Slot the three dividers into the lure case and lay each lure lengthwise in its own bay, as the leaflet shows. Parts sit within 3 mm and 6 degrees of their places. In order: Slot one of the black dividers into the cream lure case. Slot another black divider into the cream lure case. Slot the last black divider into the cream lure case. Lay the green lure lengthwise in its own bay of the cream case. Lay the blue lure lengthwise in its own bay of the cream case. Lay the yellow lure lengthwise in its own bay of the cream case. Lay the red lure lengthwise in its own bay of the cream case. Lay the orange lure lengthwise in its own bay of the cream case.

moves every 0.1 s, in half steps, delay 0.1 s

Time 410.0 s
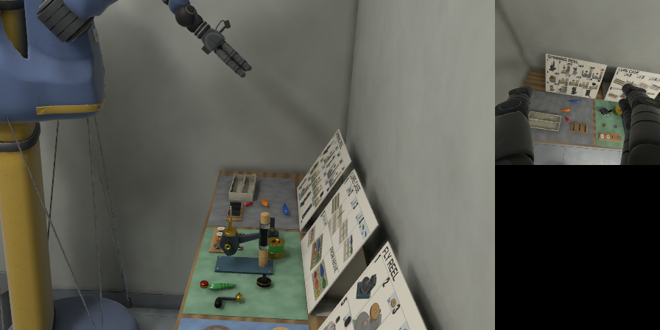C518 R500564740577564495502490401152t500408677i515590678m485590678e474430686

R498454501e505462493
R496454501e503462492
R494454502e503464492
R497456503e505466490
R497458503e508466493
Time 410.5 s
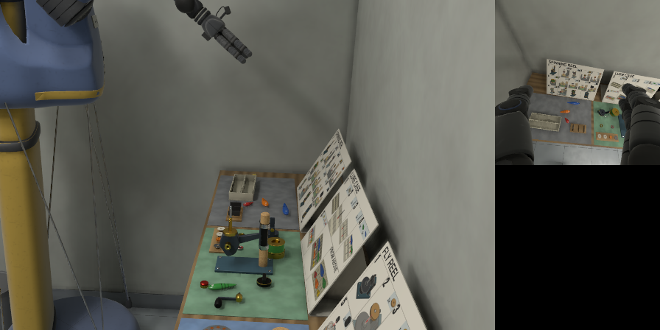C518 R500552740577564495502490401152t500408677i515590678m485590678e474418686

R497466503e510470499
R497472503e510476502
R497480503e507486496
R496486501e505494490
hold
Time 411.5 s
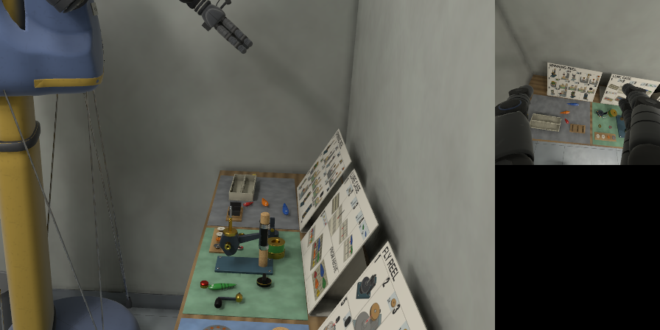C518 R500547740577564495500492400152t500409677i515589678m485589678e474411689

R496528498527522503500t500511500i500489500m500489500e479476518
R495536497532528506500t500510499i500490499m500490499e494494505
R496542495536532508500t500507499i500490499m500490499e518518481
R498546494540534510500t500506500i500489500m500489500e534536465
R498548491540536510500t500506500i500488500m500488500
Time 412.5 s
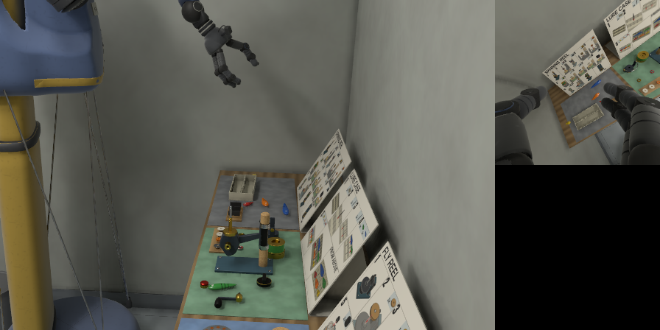C518 R500570738566575499445547431097t500435677i515554678m485554678e481420686

R496548493535540509500t500509500i500488500m500488500
R496548493535540509500t500510500i500488500m500488500
R496546495535540509500t500509500i500488500m500488500
R495546497535540509500t500511500i500488500m500488500
R495546497533542511500t500512500i500488500m500488500
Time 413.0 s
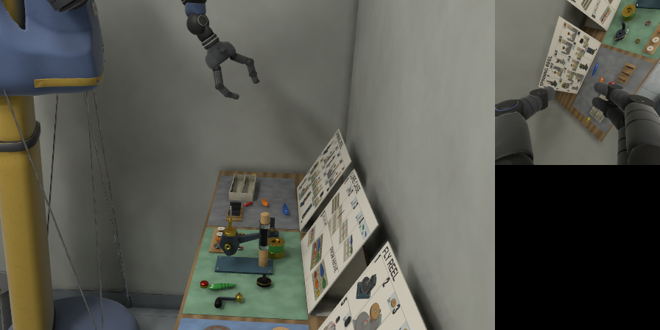C518 R500585735559581501421558479062t500450677i515535678m485535678e492437673

R496546495533542511500t500512500i500488500m500488500e531586420
R498546494530542511500t500512500i500488500m500488500e530590418
R498550491530544511500t500512500i500495500m500495500e522576431
R496546495530542511500t500512500i500495500m500495500e514568437
R495546497530544511500t500512500i500496500m500496500e513578430
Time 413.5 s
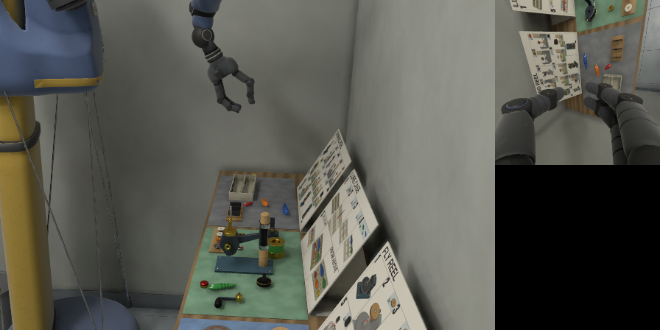C518 R500599734551586503417548528031t500469677i515522678m485522678e498456659

R496546495529546512500t500502500i500499500m500499500e511586424
R496548495527544513500t500508498i500492498m500492498e507600417
R498550494526544512500t500504500i500499500m500499500e504594425
R498552491526546512500t500505500e499576438
R498554494525546513500t500501500i500501500m500501500e495562446
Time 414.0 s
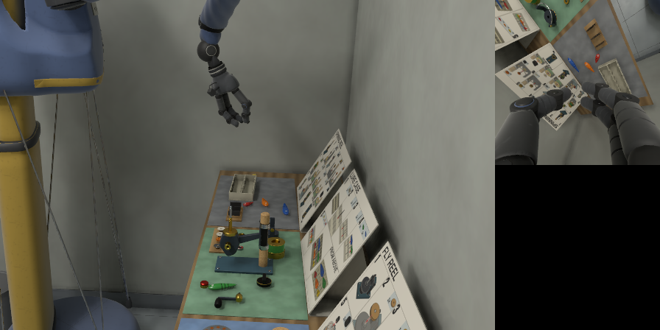C518 R499613732543590506435527571017t500478676i515517678m485517678e500478644

R496558495524546516500t500510496i500492497m500492497e493562450
R496564495522546516500t500501500i500501500m500501500
R496568495520546517500t500500501
R498578494517546520500
R499588493516546521500e494572466
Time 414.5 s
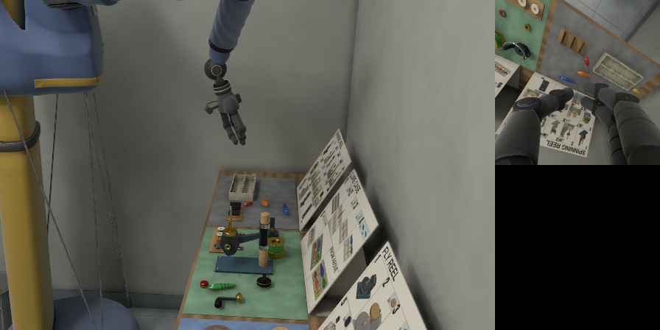C518 R499632730531595507470503595015t500481676i515518678m485518678e499495635

R496602493513544524500e495572476
R498612494507540526500
R499614496501528526500
R499612498498518525500e500572516
R499600498497508521500
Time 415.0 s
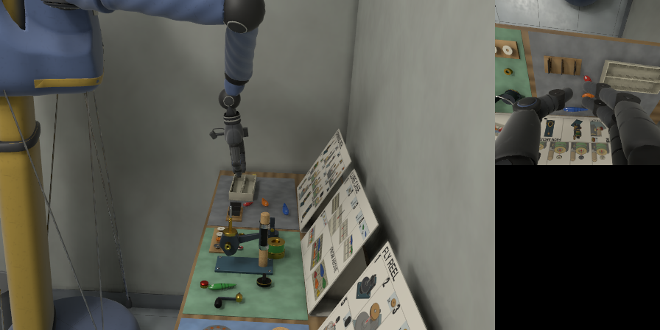C518 R499662729510599503502496600016t500480676i515518678m485518678e499515637

R499582498496502517500
R496562498495500512500
R497536500497498508500
R500516500
hold
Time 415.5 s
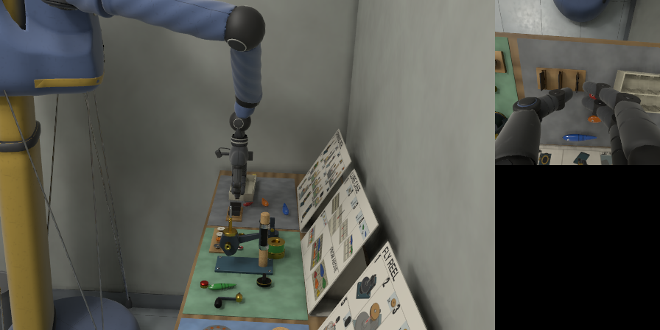C518 R499678728500600500503500600016t500480676i515518678m485518678e499524642

hold
hold
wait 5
R494494502
Re501496502
hold
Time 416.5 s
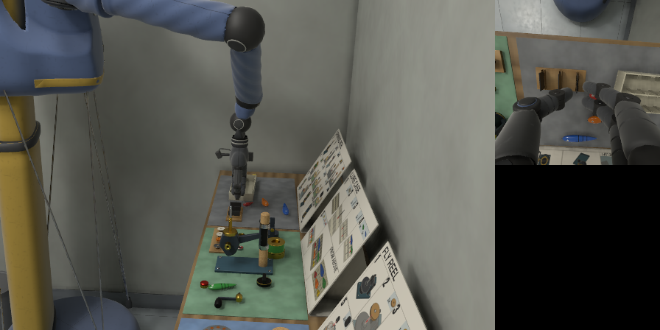C518 R498677728500600500502500600016t500480676i515518678m485518678e499524642

hold
R494510500
R490524498
R489532496
R493530498
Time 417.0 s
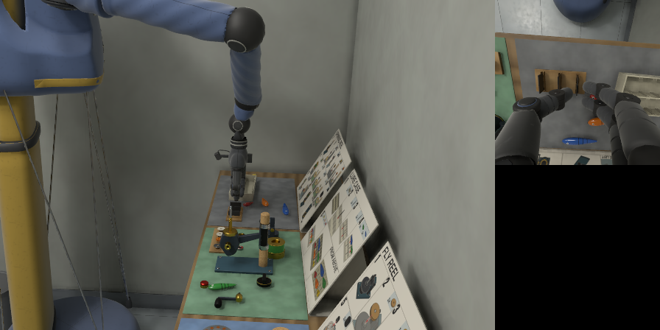C518 R498680728500600500502500600016t500480676i515518678m485518678e499526643

R497526500
R497520500e499512508
hold
hold
hold
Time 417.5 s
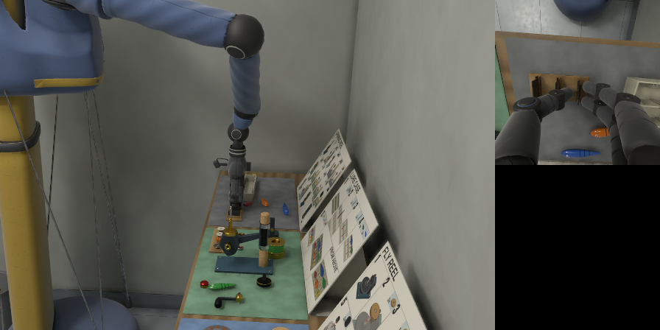C518 R497686727500600500502500600016t500480676i515518678m485518678e499530644

hold
R498498501t500504500i500497500m500497500
Rt500505500i500496500m500496500
Ri500496500m500496500
Rt500505500i500496500m500496500
Rt500505500i500496500m500496500
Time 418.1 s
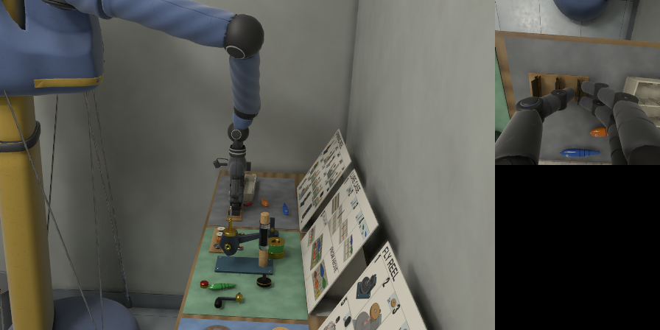C518 R497686728500600500502500600008t500485676i515515678m485515678e499530644

Rt500505500i500496500m500496500
Rt500505500i500495500m500495500
Rt500500501i500495500m500495500
Rt500502499i500499499m500499499
Rt500506497i500497498m500497498
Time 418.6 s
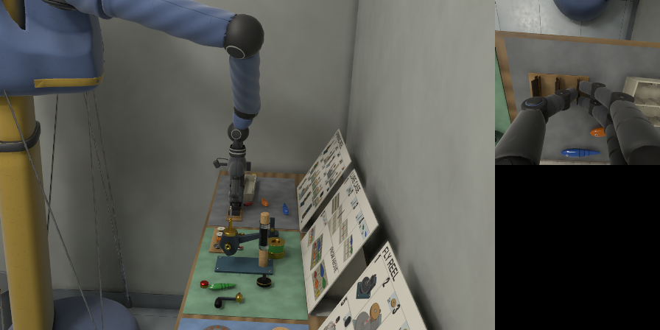C518 R497686728500600500502500600000t500489677i515511679m485511679e499530644

Rt500510495i500495497m500495497
Rt500510495i500493497m500494497
R497496503t500509496m500493497
R497490503
R498480501
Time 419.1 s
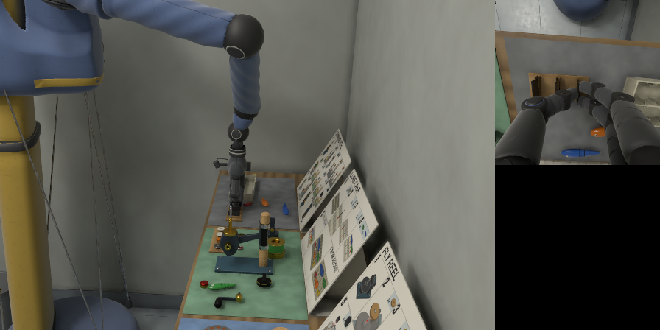C518 R497686728500600500502500600000t500491676i515511678m485511677e499529644

R497470500
R497462500
R498464501
R497474503
R498484501
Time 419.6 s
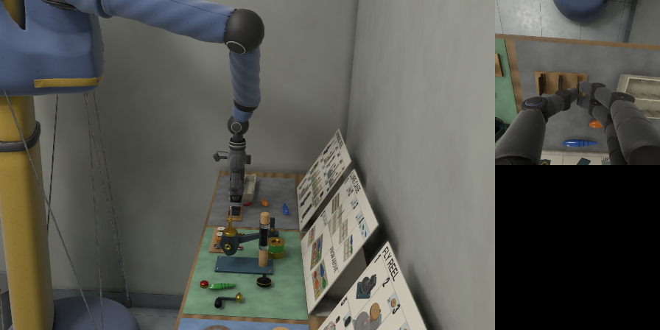C518 R497679727500600501502499600000t500491676i515511678m485511677e499525642

R498494501
hold
hold
R500494516502502493500
R502490533505502485500e502500506
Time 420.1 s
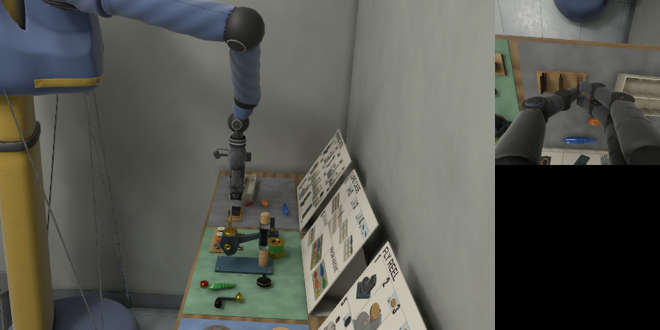C518 R497678728500600500503500600000t500491676i515511678m485511677e499525642

R505486554513502475500e501506510
R509484574516502467500e501514510
R514486592518502469500e501526526
R518488606516502473500e507526547
R522496613507502486500e513524584
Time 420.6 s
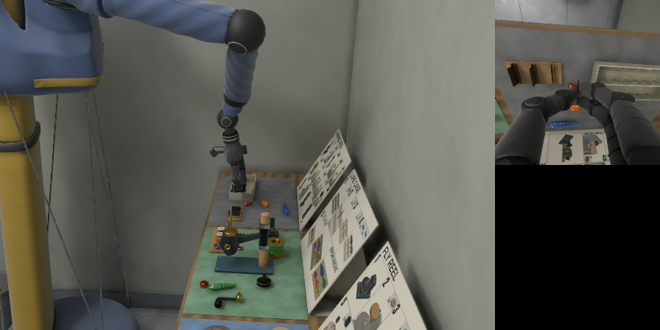C518 R500675744521597511503488599000t500491676i515511678m485511677e500527646

R522504611495502504500e515516614
R520508599489502512500e512512620
R516506579486502512500e506512607
R509504556489502509500e502510581
R506500537494502505500
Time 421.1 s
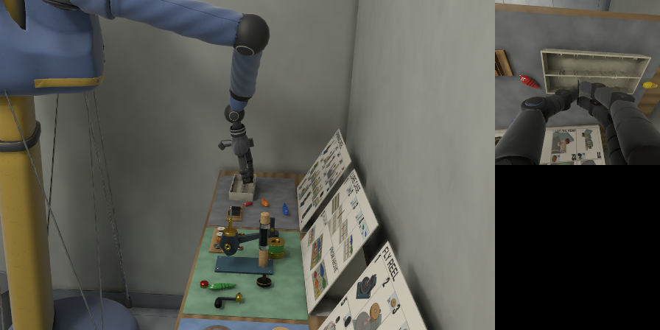C518 R507677772519598506505493600000t500491676i515511678m485511677e503531678

R502498517497502503500
hold
R498498501
hold
hold
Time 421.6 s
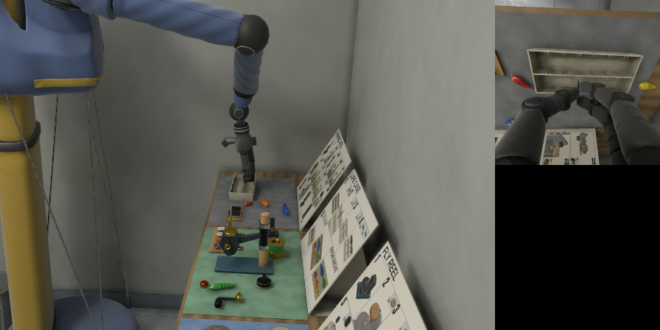C518 R507677775517598504506495600000t500491676i515511678m485511677e503532681

hold
hold
R496504501497498500500
R494510502494496500500
R494510502
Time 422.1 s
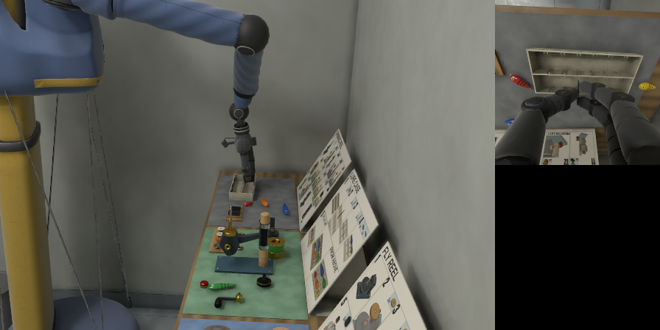C518 R507678775517598503505496600000t500491676i515511678m485511677e503533683

R498508501
R499504498
R497502500
R496500501
R494500502
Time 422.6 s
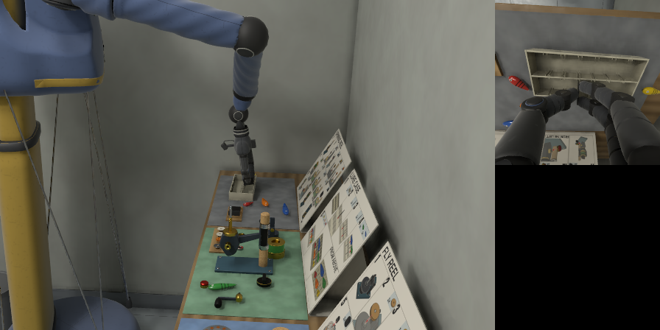C518 R507680775517598502505497600000t500491676i515511678m485511677e503534684

R496500501501498504500
R498500501501498510500
R503502500500500516500
R503504500500500518500
R503506500500500518500
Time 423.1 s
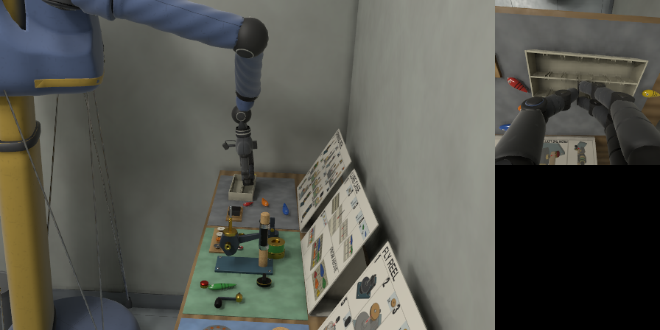C518 R507681775509600502504497600000t500491676i515511678m485511677e503535682

R504506502502500514500
R501504502502500509500
hold
hold
Rt500506498i500494498m500495499
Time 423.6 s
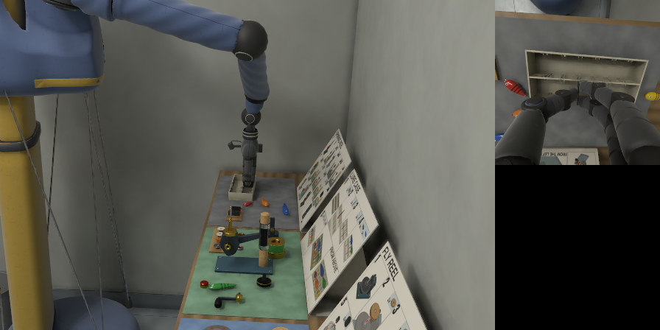C518 R508683775500600503504497600000t500491676i515511678m485511677e502536682

Rt500502499i500498499m500498499
Rt500499500i500501500m500501500
Rt500498500i500502500m500502500
R498496501t500497500i500504500m500503500
Rt500496500i500505500m500504500
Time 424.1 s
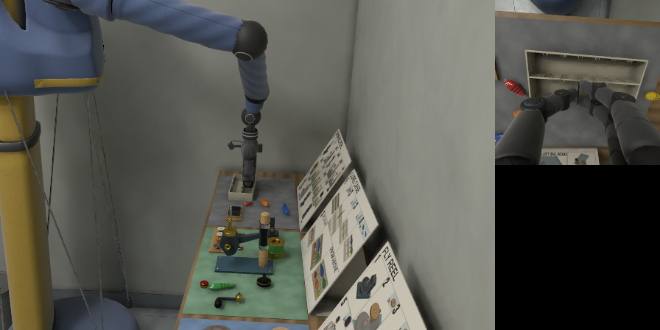C518 R508683775500600503504497600002t500488676i515513678m485513678e502536681

Rt500493500i500505500m500506500
Ri500503500m500504500
hold
hold
Rt500499500
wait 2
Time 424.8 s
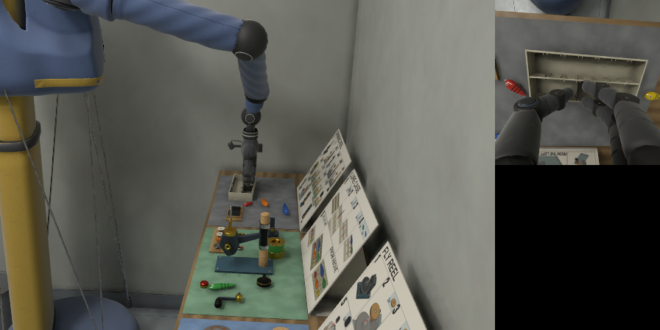C518 R508682775500600503504497600014t500481676i515517678m485518678e502536681

R496480493500500497500t500499500i500501500m500501500e503486492
R493462480502500490500e506472468
R485460447510500475500e504470414
R476468409517500464500e496476368
R471472382517500464500
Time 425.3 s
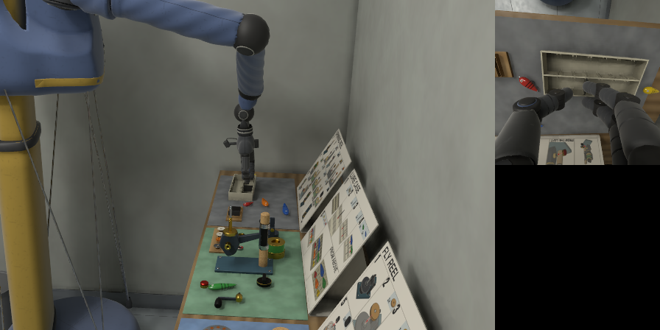C518 R506675764516598510503490599016t500480676i515518678m485519678e503530665

R468478369510500472500
R468494366499500490500e473490375
R473506375491498511500e479476409
R479514385484498527500
R483514401482498537500
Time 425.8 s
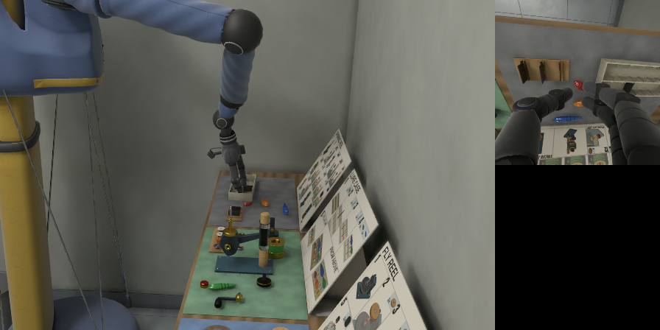C518 R498674730518598509502491600016t500480676i515518678m485519678e497525635

R488512425485500534500
R492508451490500525500
R495502476492500515500e504494507
R498498491
hold
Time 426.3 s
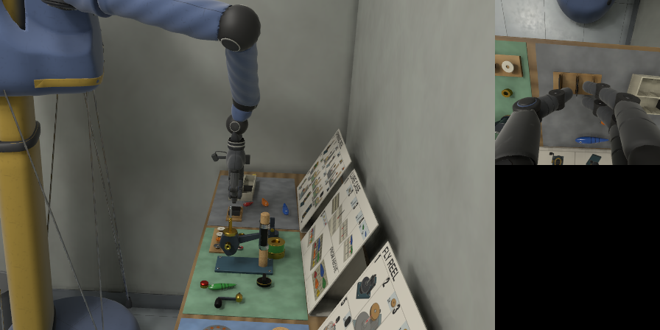C518 R496677718500600501502499600016t500480676i515518678m485519678e496523632

hold
hold
hold
hold
R500512503
R501526502500500497500
